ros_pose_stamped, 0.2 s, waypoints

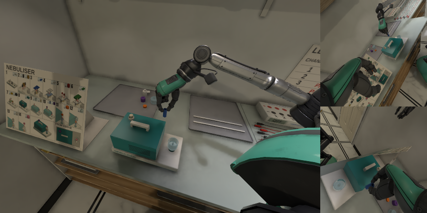R 418 -259 1007, 1 -1 -100, 31 95 -1, 2, tips 15 34 124, 16 59 125, 7 45 63, -10 42 56, -22 41 51. L 494 194 1178, -2 0 -100, -31 95 1, 38, tips 15 -20 124, 24 -73 125, 6 -73 125, -10 -40 66, -22 -39 59. Base. Head -31 33. Camera 131 -46 1308, 65 -43 -63, -50 -86 6
right_pose: {position: {x: 0.4177, y: -0.2590, z: 1.0071}, orientation: {x: 0.159, y: 0.987, z: -0.004, w: 0.006}}
right_gripper: {position: 0.0025}
right_thumb: {thumb_x: 0.0145, thumb_y: 0.0345, thumb_z: 0.1238}
right_index: {index_x: 0.0157, index_y: 0.0592, index_z: 0.1251}
right_middle: {middle_x: 0.0067, middle_y: 0.0447, middle_z: 0.0630}
right_ring: {ring_x: -0.0102, ring_y: 0.0418, ring_z: 0.0562}
right_little: {little_x: -0.0216, little_y: 0.0411, little_z: 0.0514}
left_pose: {position: {x: 0.4938, y: 0.1938, z: 1.1783}, orientation: {x: 0.158, y: -0.987, z: -0.003, w: 0.008}}
left_gripper: {position: 0.0378}
left_thumb: {thumb_x: 0.0150, thumb_y: -0.0202, thumb_z: 0.1244}
left_index: {index_x: 0.0240, index_y: -0.0728, index_z: 0.1253}
left_middle: {middle_x: 0.0061, middle_y: -0.0732, middle_z: 0.1253}
left_ring: {ring_x: -0.0097, ring_y: -0.0401, ring_z: 0.0658}
left_little: {little_x: -0.0215, little_y: -0.0386, little_z: 0.0595}
base: {forward: 0.0000, left: 0.0000, turn_left: 0.000}
head: {pan: -0.533, tilt: 0.579}

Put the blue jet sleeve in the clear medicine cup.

right_pose: {position: {x: 0.3557, y: -0.2529, z: 0.9972}, orientation: {x: 0.061, y: 0.998, z: -0.004, w: -0.003}}
right_gripper: {position: 0.0000}
right_thumb: {thumb_x: 0.0159, thumb_y: 0.0429, thumb_z: 0.1216}
right_index: {index_x: 0.0167, index_y: 0.0503, index_z: 0.1221}
right_middle: {middle_x: 0.0066, middle_y: 0.0446, middle_z: 0.0629}
right_ring: {ring_x: -0.0107, ring_y: 0.0423, ring_z: 0.0557}
right_little: {little_x: -0.0213, little_y: 0.0415, little_z: 0.0509}
left_pose: {position: {x: 0.4940, y: 0.1940, z: 1.1782}, orientation: {x: 0.158, y: -0.987, z: -0.004, w: 0.007}}
left_gripper: {position: 0.0381}
left_thumb: {thumb_x: 0.0156, thumb_y: -0.0198, thumb_z: 0.1244}
left_index: {index_x: 0.0240, index_y: -0.0727, index_z: 0.1253}
left_ring: {ring_x: -0.0097, ring_y: -0.0402, ring_z: 0.0659}
left_little: {little_x: -0.0212, little_y: -0.0386, little_z: 0.0587}
base: {forward: 0.0001, left: 0.0000, turn_left: 0.000}
